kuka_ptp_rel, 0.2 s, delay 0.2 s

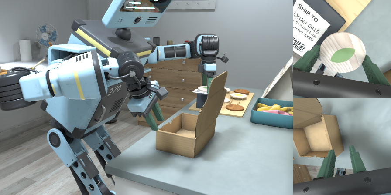R joints 116 83 -74 120 110 -75 42, 440 -329 136, 20 45 -87, -5 -88 -47, 30. L joints 122 49 -78 116 -83 102 -84, 451 220 127, 0 1 -100, 48 -88 -1, 88. Torso joints 364. Base. Camera 780 -1100 447, -42 87 -27, 90 44 1

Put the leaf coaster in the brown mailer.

L: PTP_REL {A1 -0.21, A2 -6.97, A3 -0.21, A4 -3.55, A5 -0.38, A6 -0.19, A7 0.80}
L: GRIP(83.5)
